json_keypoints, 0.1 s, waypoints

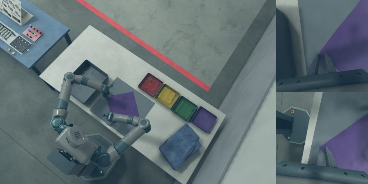R 405 -37 813, 2 0 -100, 100 9 2, 24. L 579 169 813, 0 -3 -100, 9 -100 3, 24. Base. Camera 131 -421 2976, 30 16 -94, 59 -81 5
{"right": {"points": [402.1, -36.6, 932.9, 382.9, -38.7, 812.4, 426.8, -34.6, 813.4]}, "left": {"points": [578.8, 172.0, 932.8, 581.3, 147.0, 813.4, 577.3, 190.9, 812.3]}, "base": [0.0, 0.0, 0.000]}

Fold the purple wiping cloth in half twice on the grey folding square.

{"right": {"points": [409.0, -36.6, 930.2, 392.8, -38.6, 809.9, 429.6, -35.2, 810.6]}, "left": {"points": [578.9, 166.4, 929.9, 581.2, 145.8, 810.2, 577.8, 182.6, 809.5]}, "base": [0.4, 0.3, -0.001]}
